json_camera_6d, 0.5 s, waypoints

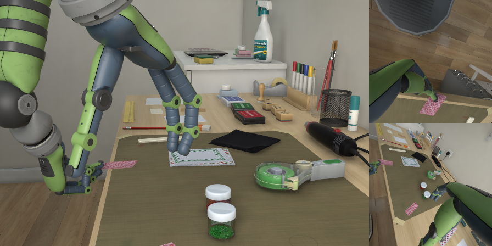R -54 31 424, -4 98 21, 68 -12 73, 118, tips 15 -28 141, 23 110 144, 6 111 144. L -182 97 832, 55 10 83, 17 -99 1, 0, tips 16 -31 146, 15 -45 144, 7 -35 78. Camera 303, 0 -97 -25
{"right": {"position": [-0.054, 0.031, 0.424], "rotation": [-0.735, -0.169, 0.656, 0.676, -0.124, 0.726], "gripper": 0.118, "thumb": [0.015, -0.028, 0.141], "index": [0.023, 0.110, 0.144], "middle": [0.006, 0.111, 0.144]}, "left": {"position": [-0.182, 0.097, 0.832], "rotation": [-0.821, -0.138, 0.555, 0.171, -0.985, 0.009], "gripper": 0.000, "thumb": [0.016, -0.031, 0.146], "index": [0.015, -0.045, 0.144], "middle": [0.007, -0.035, 0.078]}}

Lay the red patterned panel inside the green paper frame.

{"right": {"position": [-0.054, 0.032, 0.424], "rotation": [-0.737, -0.164, 0.656, 0.675, -0.121, 0.728], "gripper": 0.118, "thumb": [0.015, -0.028, 0.141], "index": [0.023, 0.110, 0.144], "middle": [0.006, 0.110, 0.144]}, "left": {"position": [-0.180, 0.051, 0.820], "rotation": [-0.821, -0.138, 0.555, 0.172, -0.985, 0.008], "gripper": 0.000, "thumb": [0.015, -0.043, 0.145], "index": [0.017, -0.034, 0.139], "middle": [0.007, -0.035, 0.074]}}
